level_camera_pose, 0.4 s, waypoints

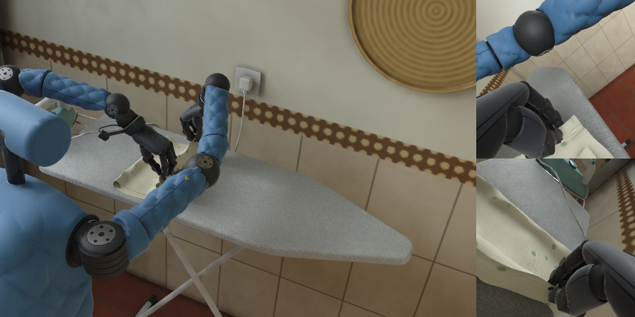R -58 972 1521, 22 98 1, -83 18 52, 0, tips 15 45 122, 24 57 124, 6 64 124, -13 56 121. L -150 968 1327, 19 98 -2, -90 19 39, 0, tips 17 -47 119, 25 -59 125, 6 -61 126, -13 -52 121. Camera 1930, 4 56 83, 100 -7 0
R485743630522598501417518552000t500500500i500500500m500500500r500500500 L463742582519598498410519539000t500500500i500500500m500500500r500500500

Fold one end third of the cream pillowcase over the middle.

R479743633531595501419526553000t510539473i498473486m500488495 L456742585527596497412526539000t507466478i498529486m500519491r500502499
